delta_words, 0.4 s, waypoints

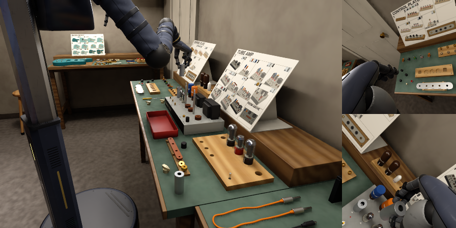R 58 201 1157, -1 100 -1, 85 1 53, 20, tips 15 30 124, 23 64 125, 6 65 125, -10 43 56, -22 41 51. L -354 -4 1446, 0 100 0, -72 0 -69, 96, tips 15 12 123, 21 -106 124, 4 -106 125, -13 -107 122, -28 -104 102. Base. Camera 450, 0 38 92, 100 0 0

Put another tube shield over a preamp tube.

R down 69 away 8 ccw 1 close 15t501518494i499491497m500490496r499500500l500500500 L near 1 B500500500
